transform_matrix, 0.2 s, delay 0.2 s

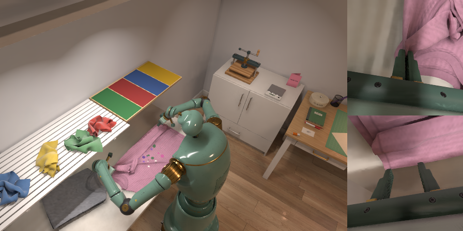R 544 -206 840, 45 2 -89, -3 100 0, 48. L 523 347 841, 17 -47 -87, -99 -7 -15, 3. Base. Camera -282 897 2302, 38 -60 -70, -80 -60 8
right matrix: -0.891 -0.030 0.453 0.544 -0.026 1.000 0.015 -0.206 -0.453 0.002 -0.891 0.840; gripper: 0.048
left matrix: -0.013 -0.986 0.165 0.523 -0.881 -0.067 -0.468 0.347 0.473 -0.152 -0.868 0.841; gripper: 0.003
base: 0.000 0.000 0.000

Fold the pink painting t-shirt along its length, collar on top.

right matrix: -0.891 -0.030 0.452 0.552 -0.026 1.000 0.015 -0.206 -0.453 0.002 -0.892 0.819
left matrix: -0.017 -0.985 0.172 0.522 -0.881 -0.067 -0.468 0.340 0.472 -0.160 -0.867 0.842; gripper: 0.006
